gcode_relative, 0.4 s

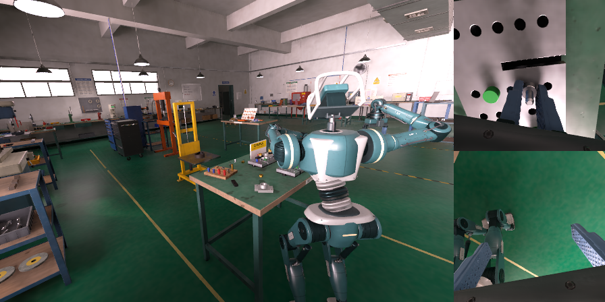R 269 -419 266, 0 0 -100, 0 -100 0, 110. L 482 -61 45, 0 0 -100, -94 -34 0, 19. Base. Camera -877 536 568, 96 -2 -27, -4 -100 -6

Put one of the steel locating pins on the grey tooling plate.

T2 G91 G1 X0.0 Y0.0 Z0.0 A0.0 B0.0 C0.0 S29.7
